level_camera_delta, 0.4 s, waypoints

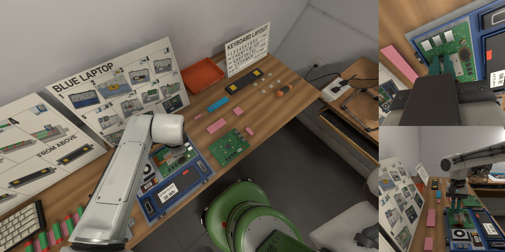R -50 526 115, 0 100 0, 41 0 -91, 12. Base. Head -35 68. Camera 569, 0 93 38, 100 0 0

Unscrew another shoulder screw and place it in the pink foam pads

R500500496500590499500 B500500500
